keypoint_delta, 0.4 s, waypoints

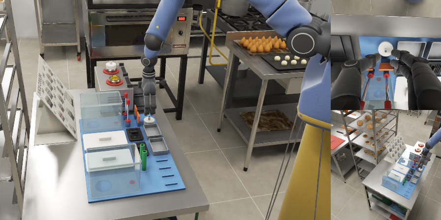R -31 906 1519, 2 100 -2, 22 -3 -98, 25, tips 0 -24 177, 15 23 178, -15 23 178. Base. Camera 1000, 3 51 86, 100 -6 0

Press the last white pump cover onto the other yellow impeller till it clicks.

R500509499501500501500500501t500500500i500500500m500500500 B500500500
